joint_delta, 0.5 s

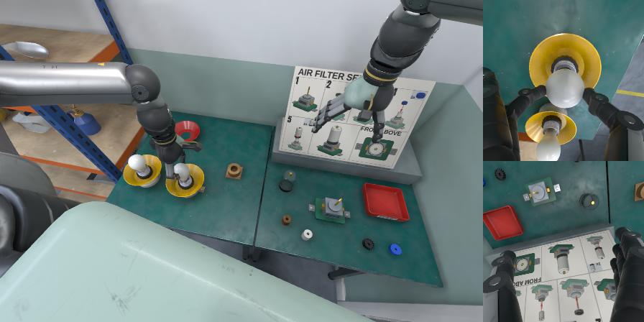R joints 117 19 -107 89 -83 25 68, 556 -90 1113, 0 0 -100, 0 100 0, 126, tips 0 -75 145, 23 74 147, 0 74 147, -23 74 147. L joints 103 74 -115 129 -78 -5 159, 376 353 933, 0 0 -100, -96 -26 0, 46, tips 0 34 145, 23 -92 138, 0 -29 146, -23 -93 136. Torso joints 776. Base. Camera 121 28 1491, 53 21 -82, 37 -93 0

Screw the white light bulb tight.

R500499500498500501499500i500500500m500500500r500500500 L491500502497504496369485t500494499i500496496m500507498r500500500 B500500500
